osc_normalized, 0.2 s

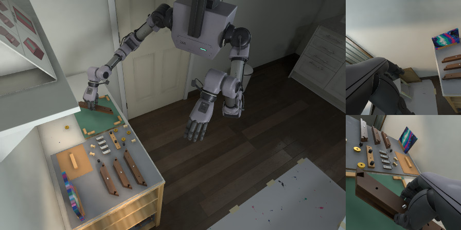R 420 -494 98, 4 0 -100, 96 28 3, 26, tips 15 26 124, 22 66 125, 5 66 125, -12 43 56, -28 40 51. L 520 209 436, 0 0 -100, -100 0 0, 96, tips 15 12 123, 26 -105 124, 5 -106 125, -16 -106 122, -40 -102 103. Base. Camera 1107 350 1142, -63 -26 -73, -46 88 8

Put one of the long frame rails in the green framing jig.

[0.102, -0.075, 0.005, 0.001, -0.001, -0.275, 0.77, 0.000, 0.000, 0.000, 0.000, 0.000, 0.000, 0.000, 0.000, 0.000, 0.000, 0.000, 0.000, 0.000, 0.000, 0.000, 0.000, 0.000, 0.000, 0.000, 0.000, 0.000, -1.00, 0.000, 0.000, 0.000, 0.000, 0.000, 0.000, 0.000, 0.000, 0.000, 0.000, 0.000, 0.000, 0.000, 0.000, 0.000, 0.000, 0.000, 0.000]
